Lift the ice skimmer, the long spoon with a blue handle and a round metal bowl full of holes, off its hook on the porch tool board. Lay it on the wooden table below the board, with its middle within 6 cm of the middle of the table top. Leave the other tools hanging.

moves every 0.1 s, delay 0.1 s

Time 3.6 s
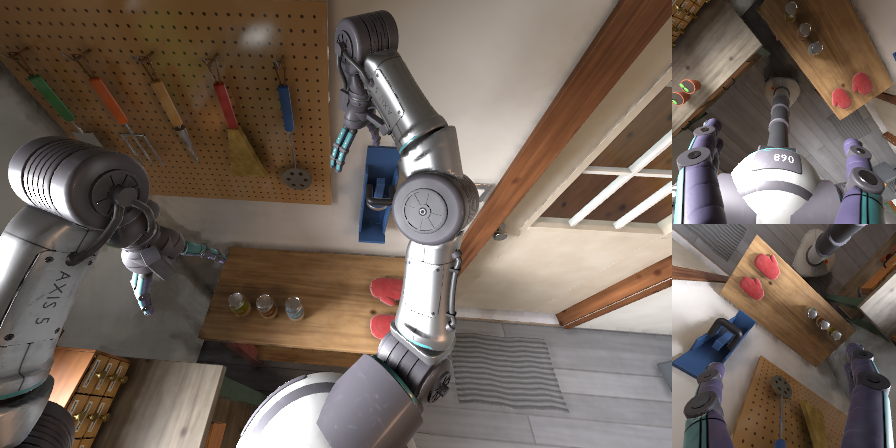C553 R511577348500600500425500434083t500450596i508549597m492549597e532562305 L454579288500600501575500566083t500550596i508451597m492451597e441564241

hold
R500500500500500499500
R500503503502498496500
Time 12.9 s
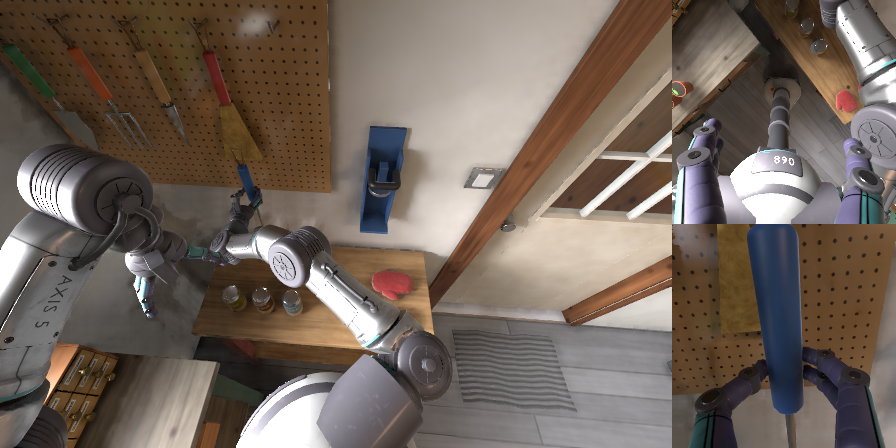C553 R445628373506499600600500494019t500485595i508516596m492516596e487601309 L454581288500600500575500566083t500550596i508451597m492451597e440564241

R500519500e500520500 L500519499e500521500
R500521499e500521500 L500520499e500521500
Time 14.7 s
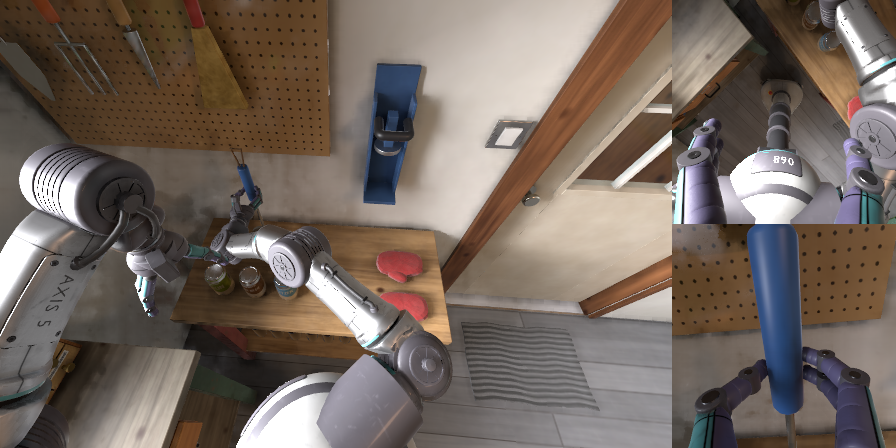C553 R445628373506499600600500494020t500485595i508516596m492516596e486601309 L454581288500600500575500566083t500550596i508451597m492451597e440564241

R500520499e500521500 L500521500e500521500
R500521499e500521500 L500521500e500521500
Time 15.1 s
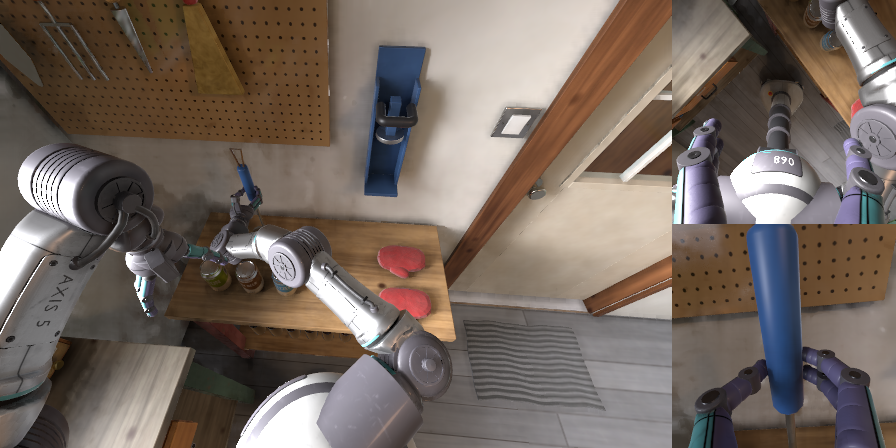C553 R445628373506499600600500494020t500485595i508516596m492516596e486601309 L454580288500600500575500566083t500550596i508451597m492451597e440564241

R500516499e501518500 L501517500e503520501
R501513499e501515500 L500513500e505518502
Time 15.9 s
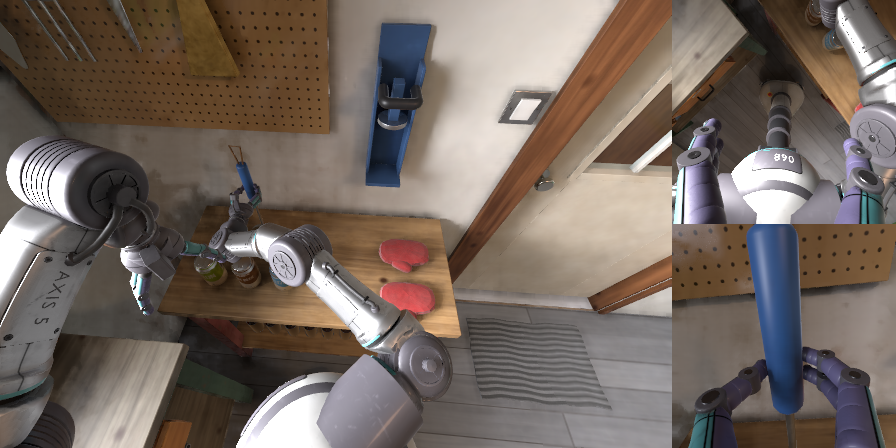C553 R445626373506499600600500494020t500485595i508516596m492516596e487600309 L454579288500600500575500566083t500550596i508451597m492451597e441564241

R504504502498502502500
R508509505497504505500
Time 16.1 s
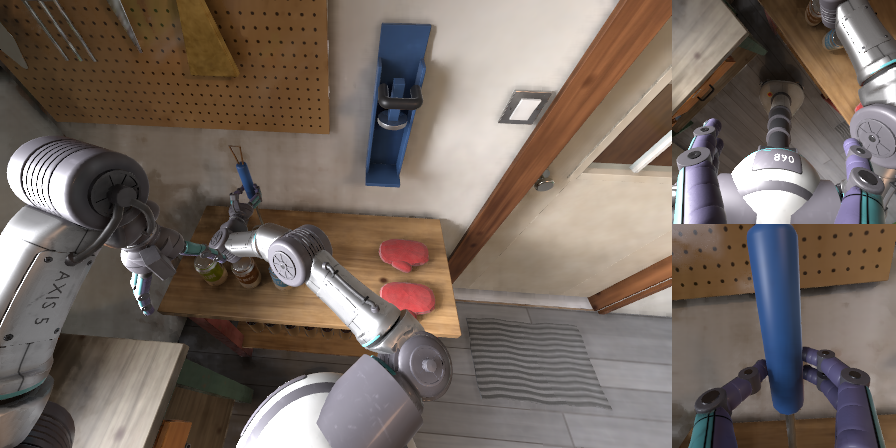C553 R445626373506500600600500494020t500485595i508516596m492516596e487600309 L454579288500600500575500566083t500550596i508451597m492451597e441564241

R513515508495507507500
R517518510493509509500
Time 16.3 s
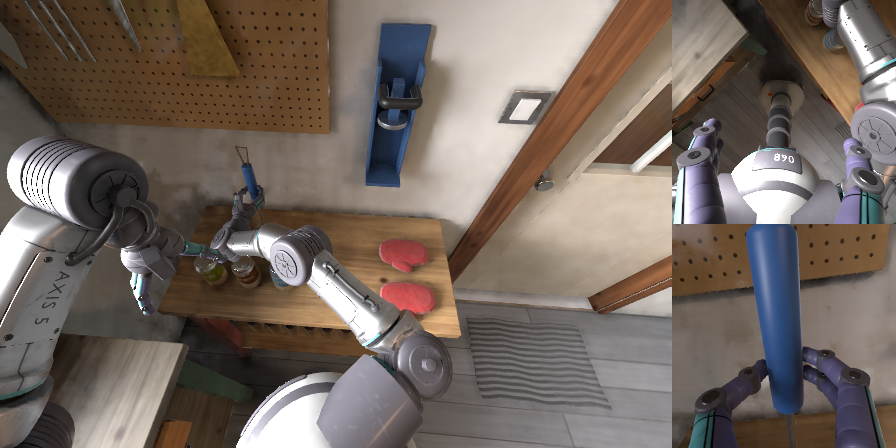C553 R448630375512505599599506488020t500485595i508516596m492516596e487602311 L454579288500600500575500566083t500550596i508451597m492451597e441564241

R520519512492511511500
R522518512491512512500
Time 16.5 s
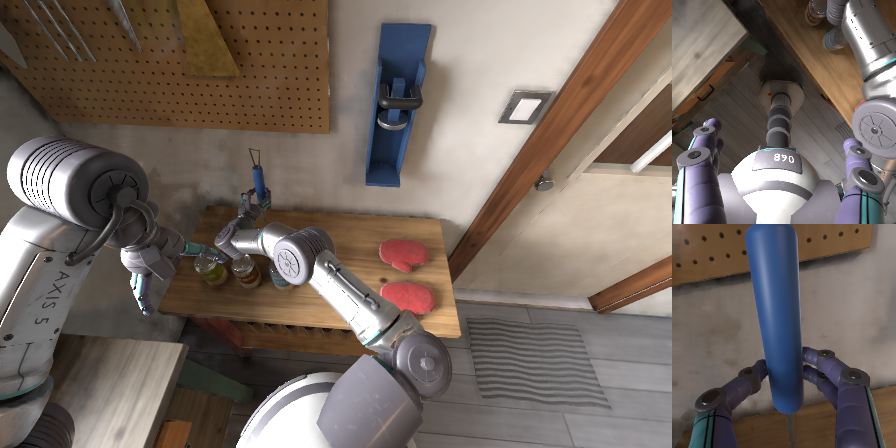C553 R452634378519512598597513480020t500485595i508516596m492516596e488605312 L454579288500600500575500566083t500550596i508451597m492451597e441564241

R523515510491512512500
R523512509491512512500
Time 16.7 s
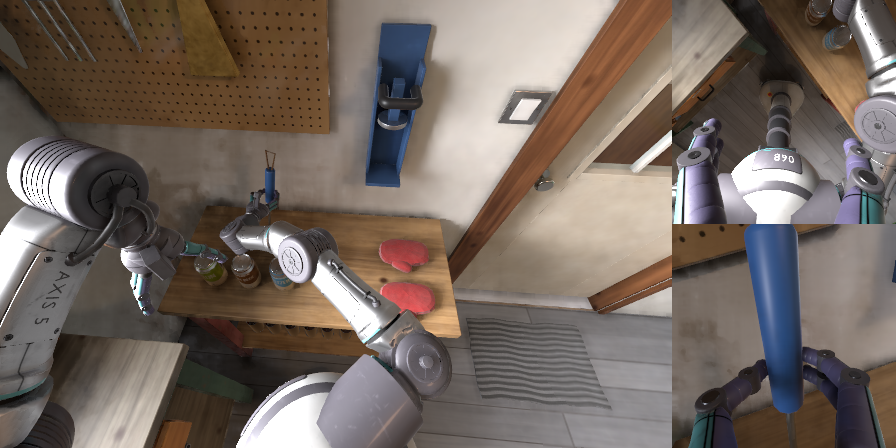C553 R458638380526520594593519470020t500485595i508516596m492516596e490606314 L454579288500600500575500566083t500550596i508451597m492451597e441564241

R523511508491512512500
R524512507491512512500
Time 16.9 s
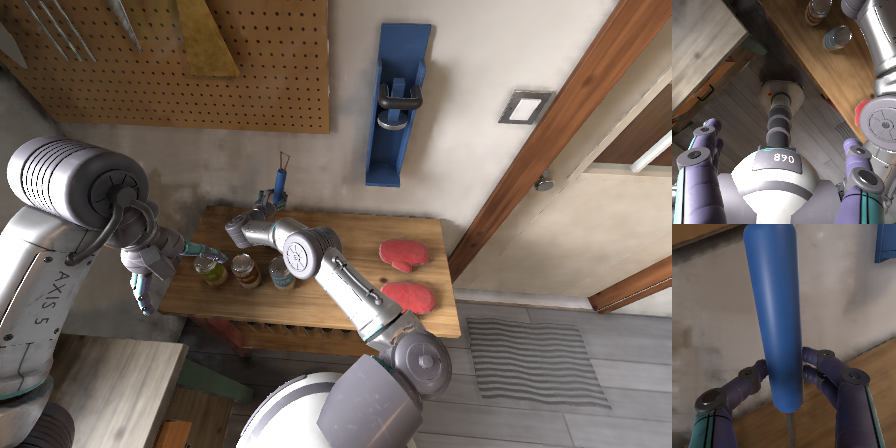C553 R463641382532529590588525460020t500485595i508516596m492516596e492607316 L454579288500600500575500566083t500550596i508451597m492451597e441564241

R523513505491512513500
R523514504491512513500
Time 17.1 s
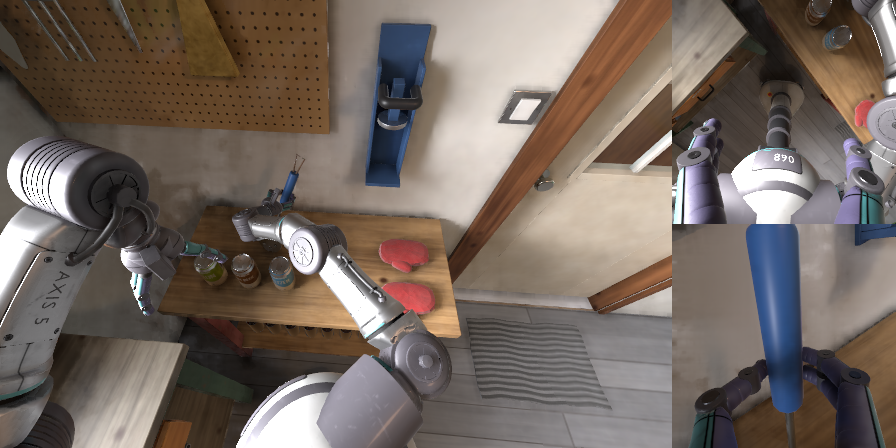C553 R467643383536536586583529453020t500485595i508516596m492516596e493607317 L454579288500600500575500566083t500550596i508451597m492451597e441564241

R522515503491512512500
R522515502491512512500
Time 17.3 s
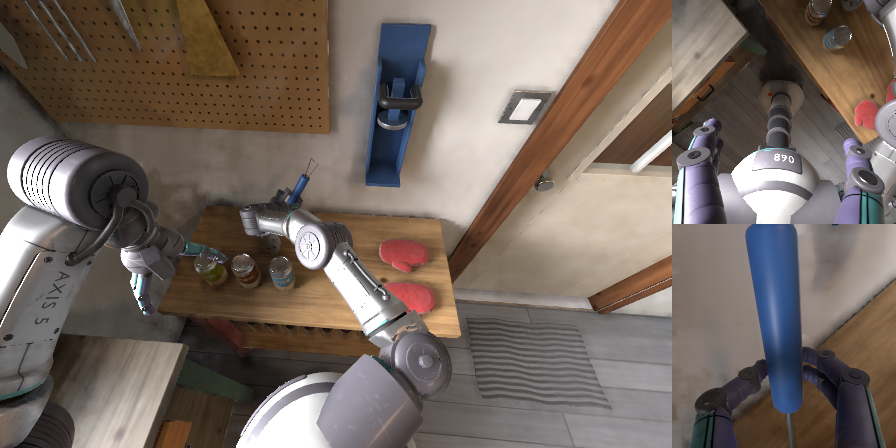C553 R473647384540548578574534441020t500485595i508516596m492516596e497607320 L454579288500600500575500566083t500550596i508451597m492451597e441564241

R521516500491512512500
R520518498491512512500
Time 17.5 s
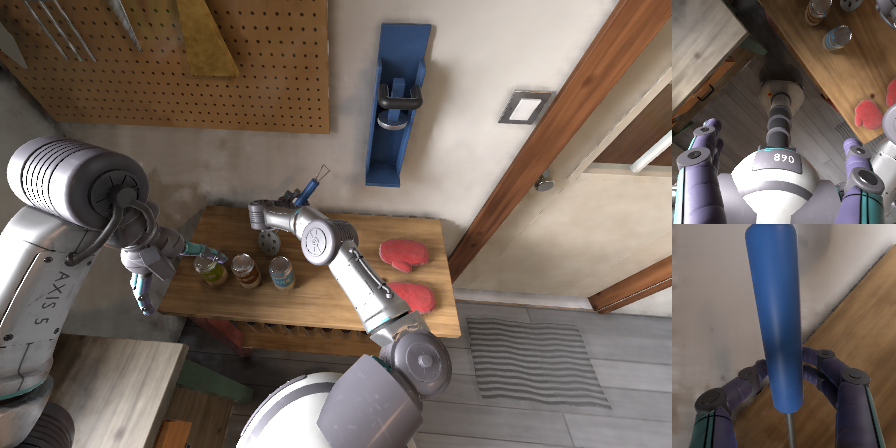C553 R476650384542554573567535435020t500485595i508516596m492516596e499607321 L454579288500600500575500566083t500550596i508451597m492451597e441564241

R519520497492511512500t500525487i500477488
R518521496492511512500
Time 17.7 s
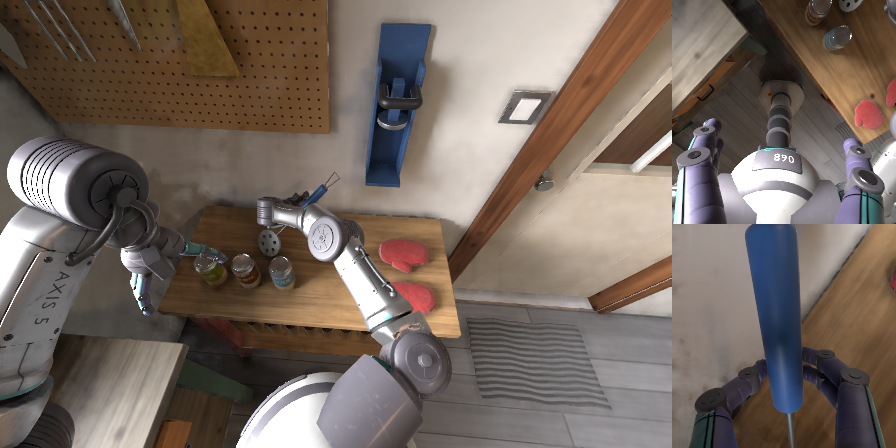C553 R480654384543563565558536427020t500485595i508516596m492516596e502608322 L454579288500600500575500566083t500550596i508451597m492451597e441564241

R518521494491512512500
R517522492491512512500
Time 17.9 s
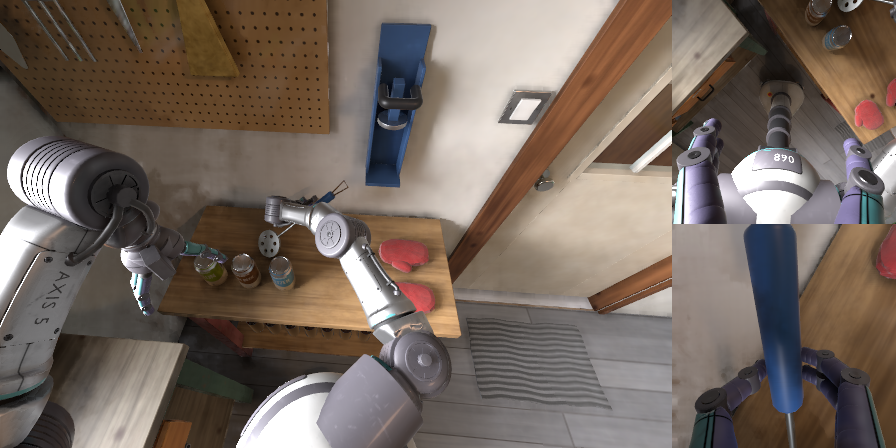C553 R485660382542573555545536418020t500484595i508515596m492515596e507609325 L454579288500600500575500566083t500550596i508451597m492451597e441564241

R515523491491512512500i500479490m500478489
R514524490491512512500
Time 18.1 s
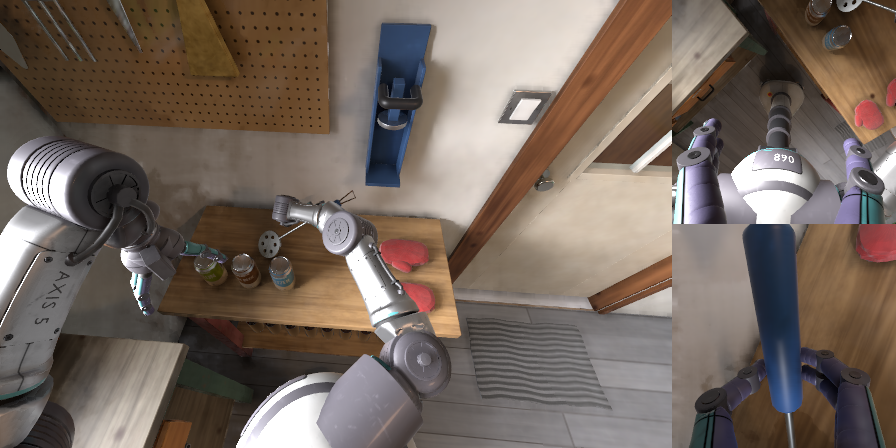C553 R489666380540580546534533412020t500484595i508515596m492515596e510610326 L454579288500600500575500566083t500550596i508451597m492451597e441564241

R512524489491512512500t500525487i500480491m500479490
R511524488491512512500
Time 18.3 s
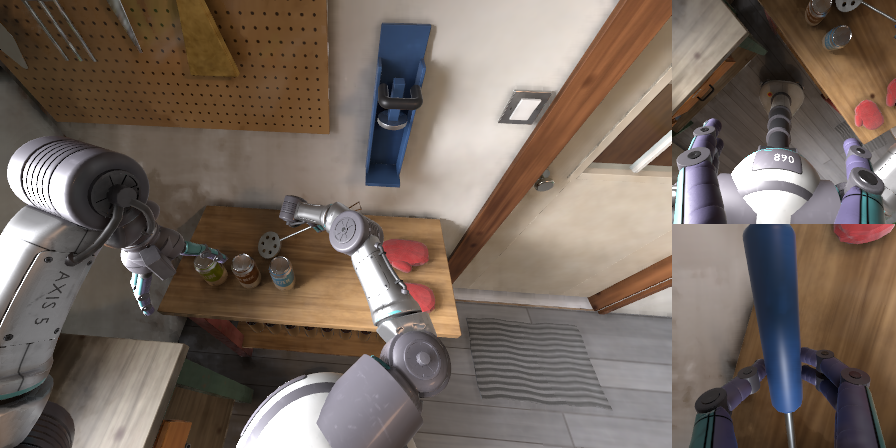C553 R492671378536586537523530407020t500484595i508515596m492515596e513612327 L454579288500600500575500566083t500550596i508451597m492451597e441564241

R510525486491512512500
R508525485491512512500
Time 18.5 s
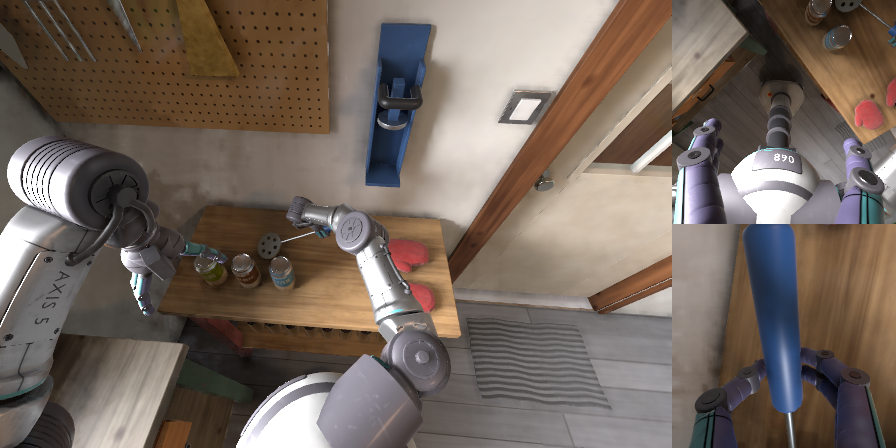C553 R493675376532590530515526405020t500484595i508515596m492515596e515613328 L454579288500600500575500566083t500550596i508451597m492451597e441564241

R506525485491512512500m500480490
R505525484492512512500
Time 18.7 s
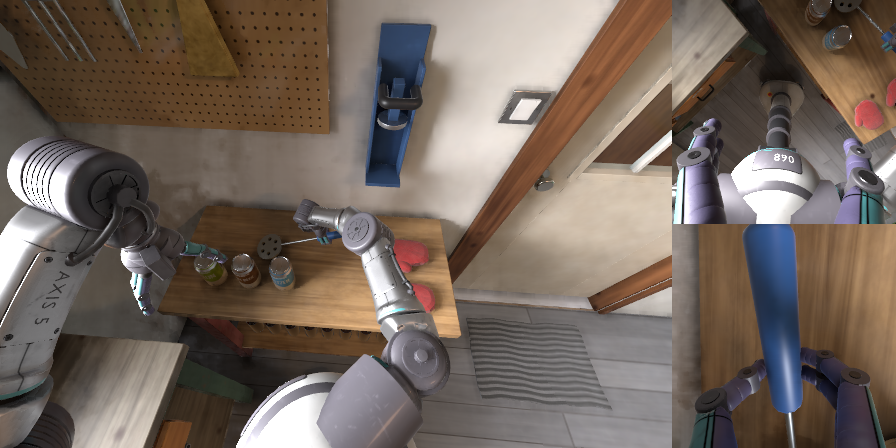C553 R495683371525595519502519402020t500484595i508515596m492515596e519616329 L454579288500600500575500566083t500550596i508451597m492451597e441564241

R504525483492512512500
R502524483491511512500
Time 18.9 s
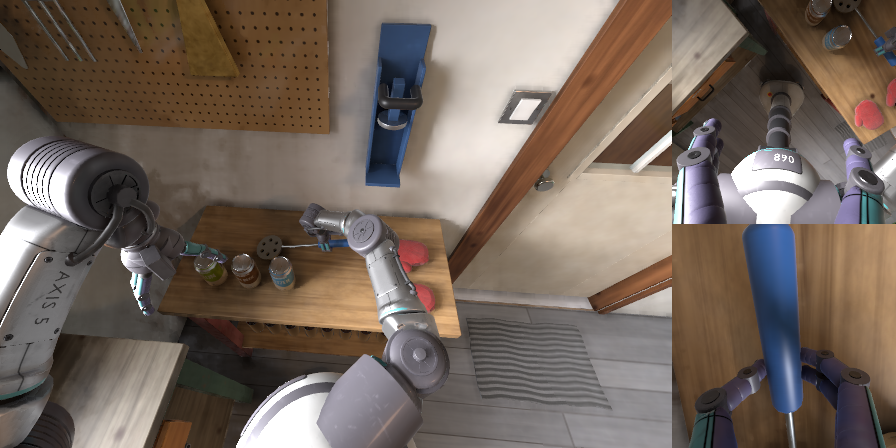C553 R496688368517598511491513401020t500484595i508515596m492515596e523619329 L454579288500600500575500566083t500550596i508451597m492451597e441564241

R500520484492510510500
R500516487494508508500
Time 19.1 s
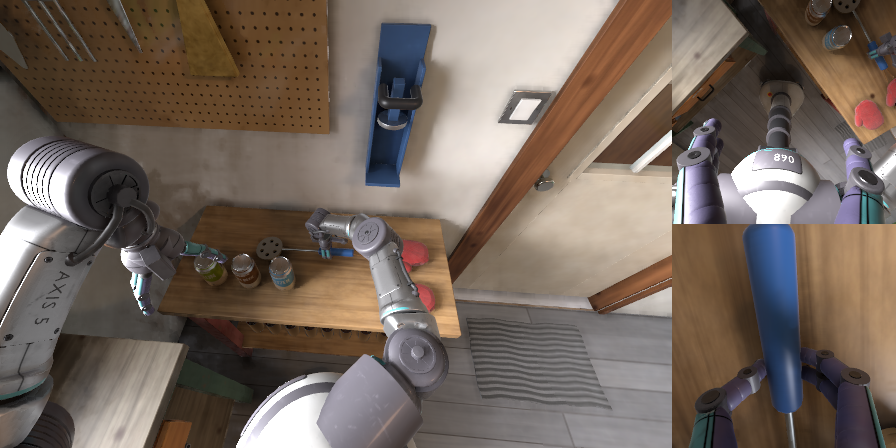C553 R496693364510599504483505402020t500484595i508515596m492515596e525621329 L454579288500600500575500566083t500550596i508451597m492451597e441564241

R499511491496506506500t500526486i500479491m500479490
R499507494497504504500
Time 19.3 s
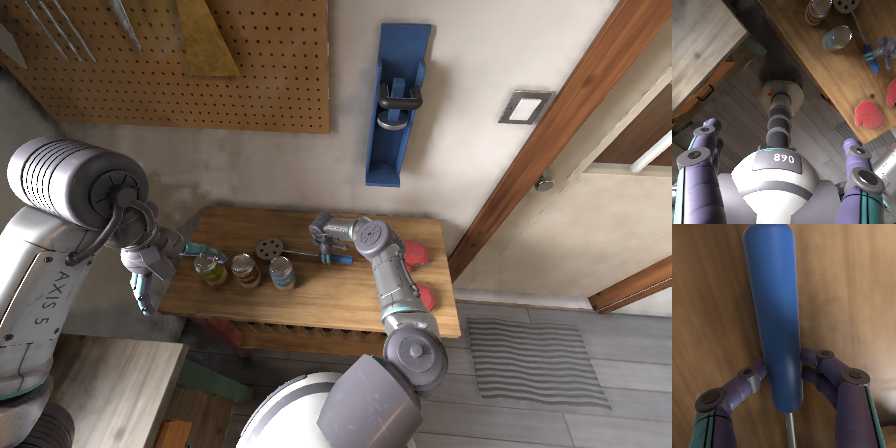C553 R496695362506600501479502402020t500484595i508515596m492515596e525622329 L454579288500600500575500566083t500550596i508451597m492451597e441564241

R499503497499502502500
hold
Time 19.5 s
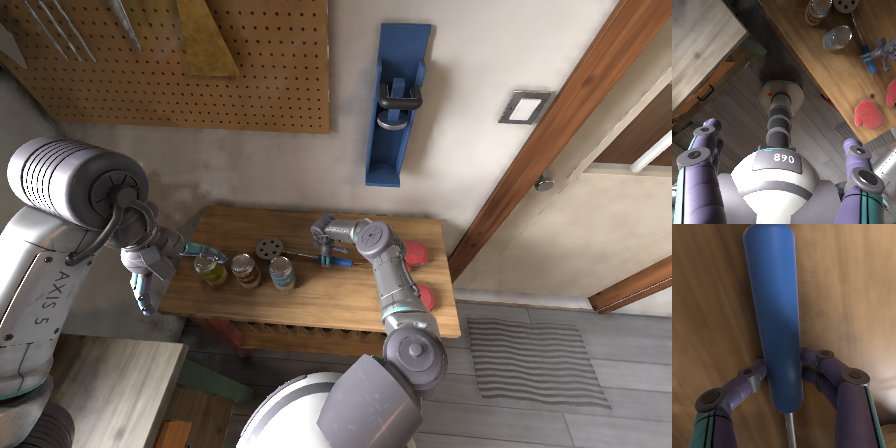C553 R495697361504600499477500403020t500484595i508515596m492515596e526623328 L454579288500600500575500566083t500550596i508451597m492451597e441564241

hold
hold
R501499499t500514495i500489496m500489496
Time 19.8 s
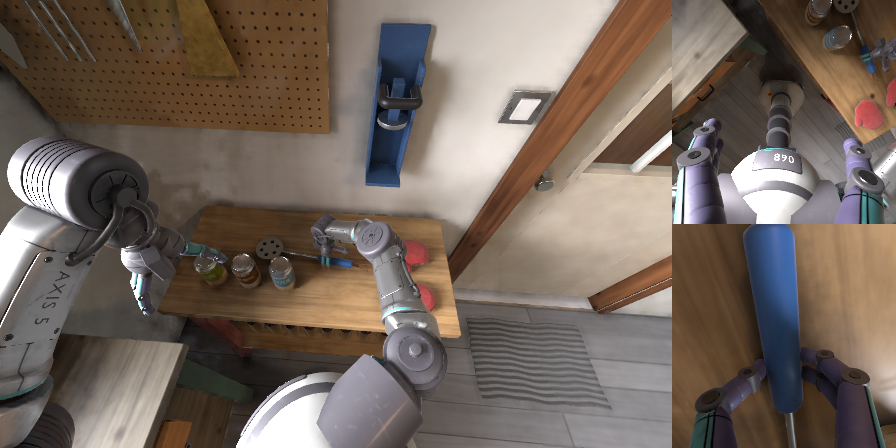C553 R495697361504600499477500403020t500484595i508515596m492515596e526623328 L454579288500600500575500566083t500550596i508451597m492451597e441564241

R501497499t500501500i500499500m500499500
R500490500t500499500i500501500m500501500
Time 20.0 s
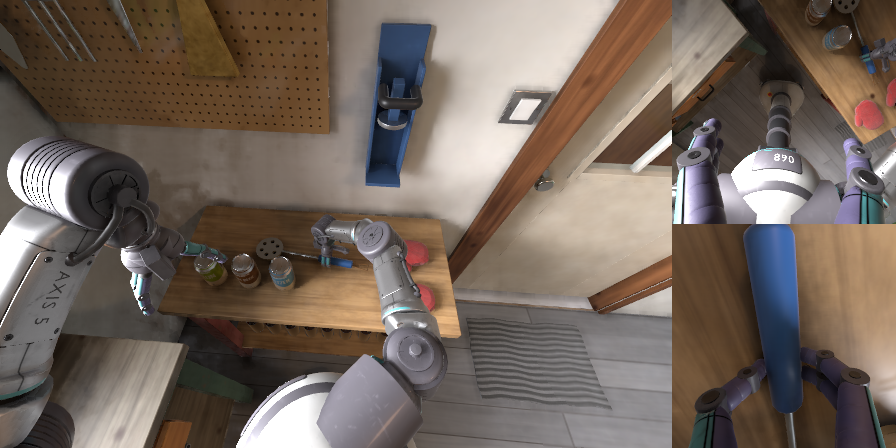C553 R495697361504600499477500403021t500484596i508515596m492516596e526623328 L454579288500600500575500566083t500550596i508451597m492451597e441564241

R500482500
R500470500t500500499i500501500
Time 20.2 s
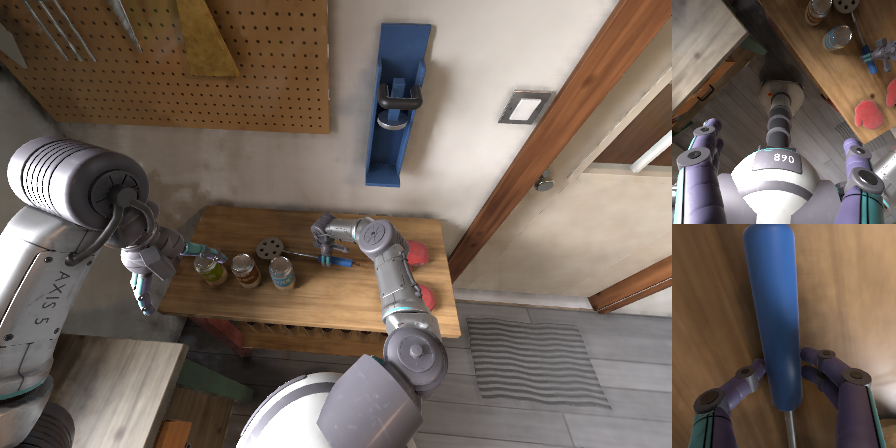C553 R495693361504600499477500403023t500482596i508516596m492517596e528620329 L454579288500600500575500566083t500550596i508451597m492451597e441564241

R500460499t500497500i500503500m500503500
R501454497t500493500i500507500m500507500
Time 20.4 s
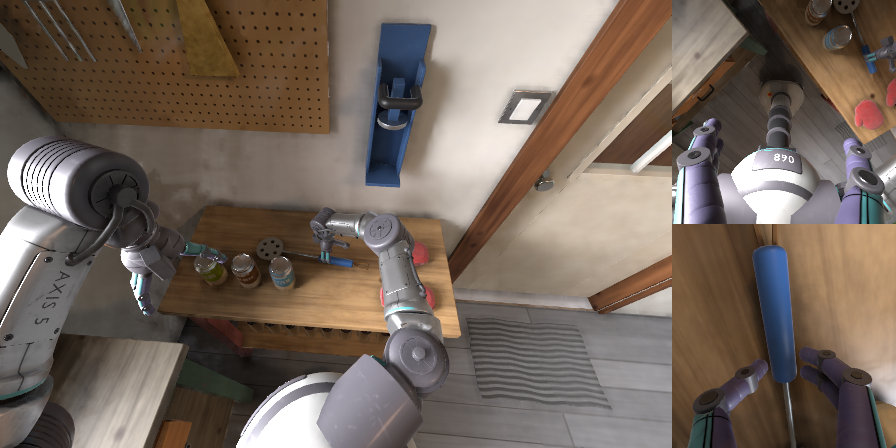C553 R495684361504600499477500403024t500482595i508517596m492517596e531615330 L454579288500600500575500566083t500550596i508451597m492451597e441564241

R502453495t500490501i500510501m500510501
R504454491t500488500i500512500m500512500
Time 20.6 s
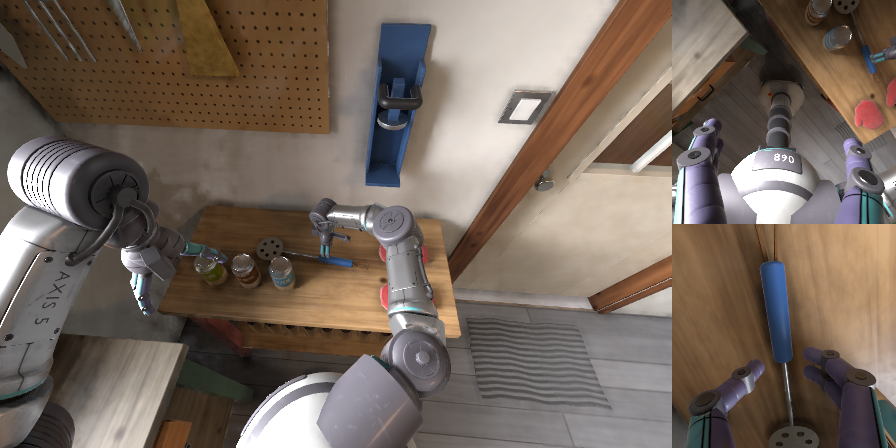C553 R496674360504600499477500403034t500477596i508522597m492522596e535609330 L454579288500600500575500566083t500550596i508451597m492451597e441564241

R505458487t500488500i500512500m500513500
R504468488t500488500i500512500m500513500
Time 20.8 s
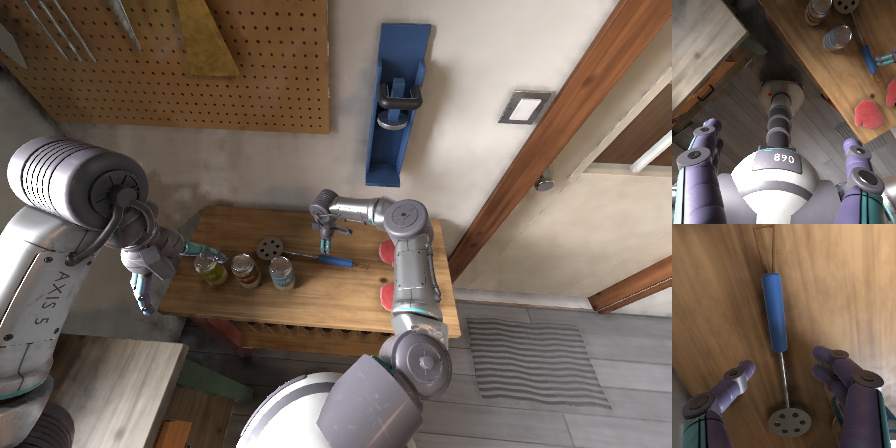C553 R497667358504600499476500403045t500471596i508527597m492527597e537607329 L454579288500600500575500566083t500550596i508451597m492451597e441564241

R503479492t500490500i500511500m500511500
R502489496t500493500 L500500500
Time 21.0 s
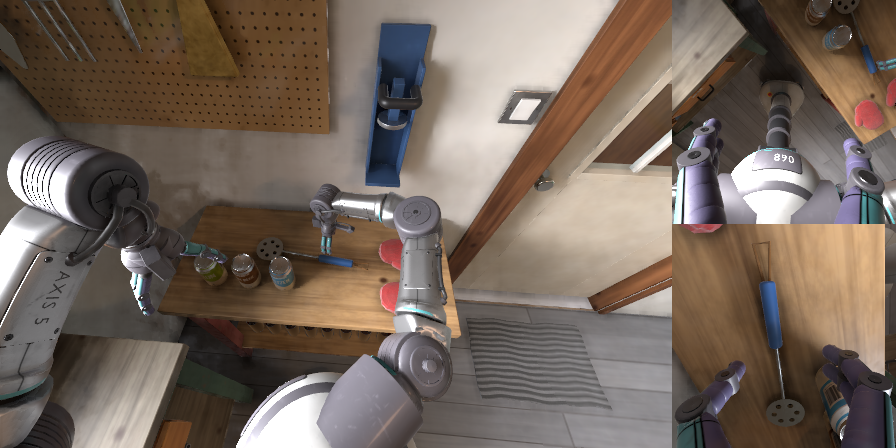C553 R497660356504600499476500403062t500463596i508536597m492537597e542602328 L454579288500600500575500566083t500550596i508451597m492451597e441564241

hold
hold
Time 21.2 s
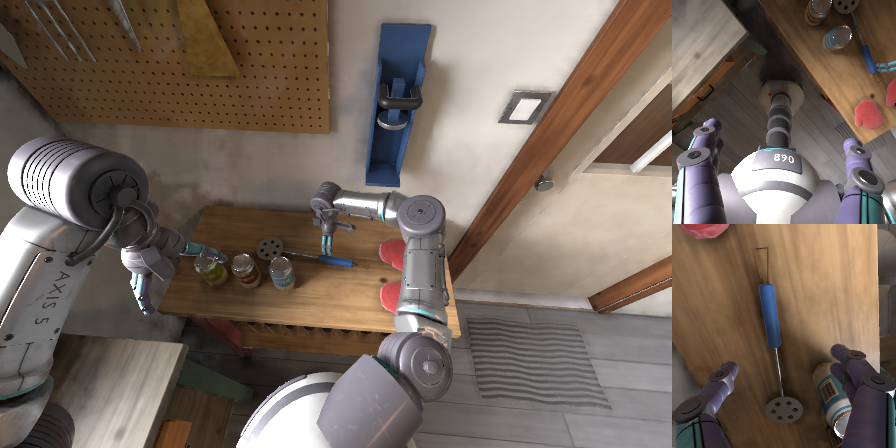C553 R498659355504600499476500403068t500460596i508539597m492539597e542602328 L454579288500600500575500566083t500550596i508451597m492451597e441564241

hold
hold
hold
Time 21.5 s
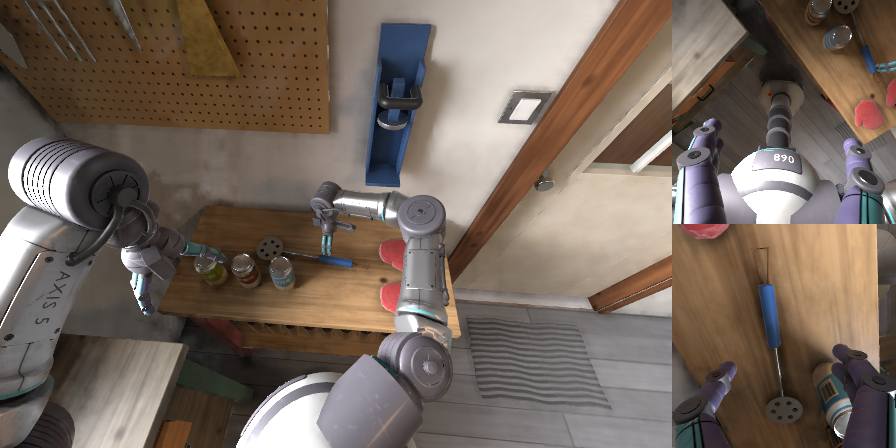C553 R498659355504600499476500403069t500459596i508540597m492540597e542602328 L454579288500600500575500566083t500550596i508451597m492451597e441564241

R499500500
hold
hold
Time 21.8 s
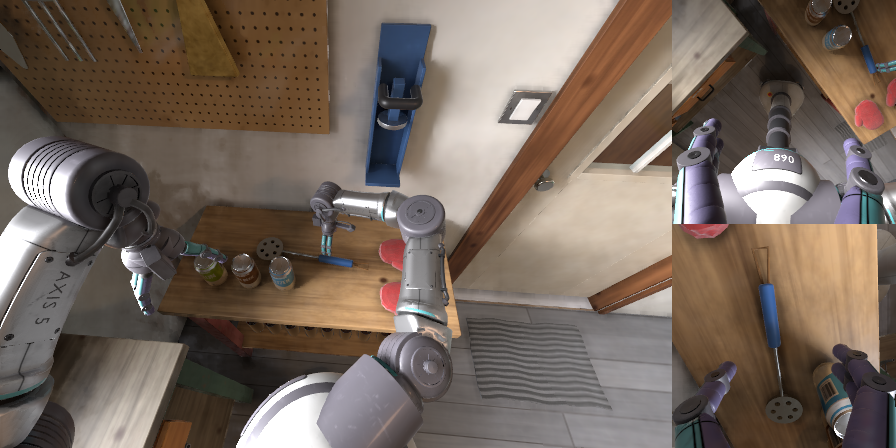C553 R497659355504600499477500403069t500459596i508540597m492540597e542602328 L454579288500600500575500566083t500550596i508451597m492451597e441564241

hold
hold
